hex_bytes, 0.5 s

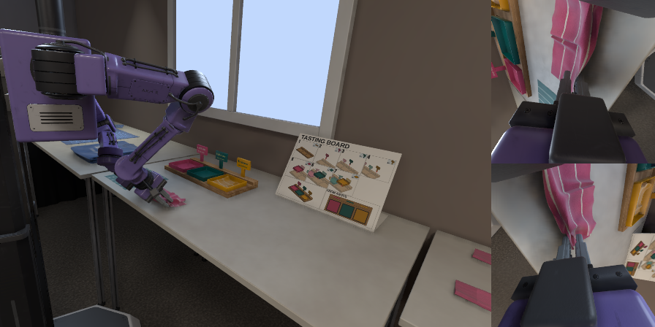R -259 449 925, 43 76 48, 51 -65 57, 13. L -362 449 1016, 43 77 48, -51 64 -57, 13. Base. Camera 473, 2 29 96, 100 -8 0

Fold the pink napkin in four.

800808800800800800CE87FA7F5803800800800D54800800800
